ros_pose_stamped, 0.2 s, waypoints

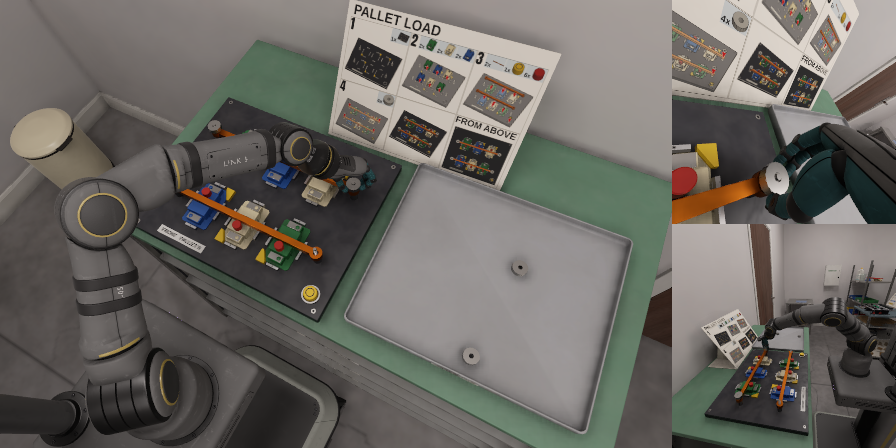R 576 -85 78, 0 0 -100, 61 -80 0, 24, tips 6 21 103, 19 60 105, 4 57 104. Base. Camera 162 -325 869, 36 26 -90, 47 -88 -7
pose: {position: {x: 0.5757, y: -0.0849, z: 0.0777}, orientation: {x: 0.948, y: 0.319, z: -0.001, w: 0.001}}
gripper: {position: 0.0243}
thumb: {thumb_x: 0.0061, thumb_y: 0.0213, thumb_z: 0.1034}
index: {index_x: 0.0190, index_y: 0.0598, index_z: 0.1053}
middle: {middle_x: 0.0042, middle_y: 0.0566, middle_z: 0.1041}
base: {forward: 0.0000, left: 0.0000, turn_left: 0.000}

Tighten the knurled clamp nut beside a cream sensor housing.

pose: {position: {x: 0.5765, y: -0.0833, z: 0.0769}, orientation: {x: 0.947, y: 0.322, z: -0.001, w: 0.000}}
gripper: {position: 0.0392}
thumb: {thumb_x: 0.0111, thumb_y: 0.0123, thumb_z: 0.1034}
index: {index_x: 0.0200, index_y: 0.0668, index_z: 0.1053}
middle: {middle_x: 0.0052, middle_y: 0.0656, middle_z: 0.1041}
base: {forward: -0.0001, left: 0.0001, turn_left: 0.000}
